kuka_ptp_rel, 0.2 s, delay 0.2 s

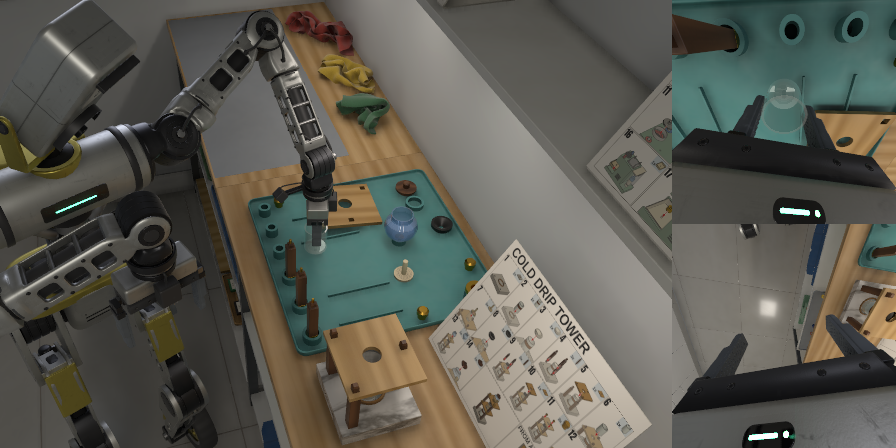R joints 105 11 -75 86 -76 109 -101, 404 5 361, 0 0 -100, 0 100 0, 110. L joints 43 119 -87 124 86 -46 60, 167 490 73, 0 1 -100, -80 60 1, 53. Torso joints 437. Base. Camera 1059 -234 1205, -54 48 -69, 63 77 4

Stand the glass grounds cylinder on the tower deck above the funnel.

R: PTP_REL {A1 0.01, A2 -0.09, A3 -0.02, A4 -0.13, A5 -0.02, A6 0.01, A7 -0.04}
L: PTP_REL {A1 0.46, A2 2.11, A3 2.27, A4 0.77, A5 2.66, A6 -2.19, A7 -1.66}
L: GRIP(46.5)
